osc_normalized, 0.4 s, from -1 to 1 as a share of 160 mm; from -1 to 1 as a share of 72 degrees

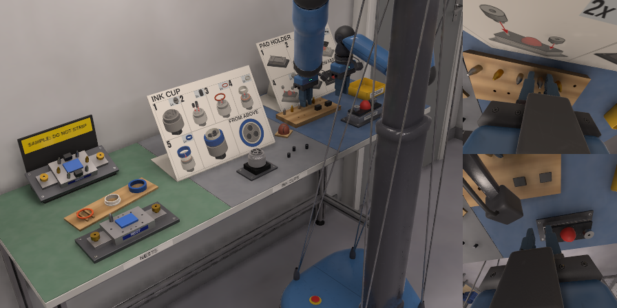R 290 -196 117, 0 0 -100, 0 -100 0, 24. L 446 -161 33, 0 0 -100, -1 -100 0, 24. Base. Camera -958 1331 968, 69 -53 -50, -63 -77 -5

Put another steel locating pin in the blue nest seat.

[0.000, 0.000, 0.000, 0.000, 0.000, 0.000, 0.49, 0.000, 0.000, 0.000, 0.000, 0.000, 0.000, 1.00, 0.000, 0.000, 0.000]
